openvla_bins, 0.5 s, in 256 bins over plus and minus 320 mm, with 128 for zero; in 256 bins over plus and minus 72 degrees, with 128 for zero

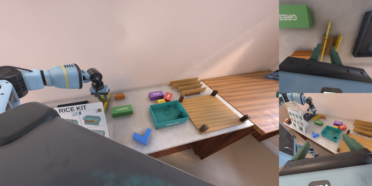R 410 37 254, -69 2 72, 59 -55 59, 110. L -262 51 681, 0 73 68, -100 0 0, 32. Base. Camera 1445, 0 -73 -68

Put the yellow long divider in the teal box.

128 128 128 128 128 128 255 128 131 131 127 128 128 75 128 128 128
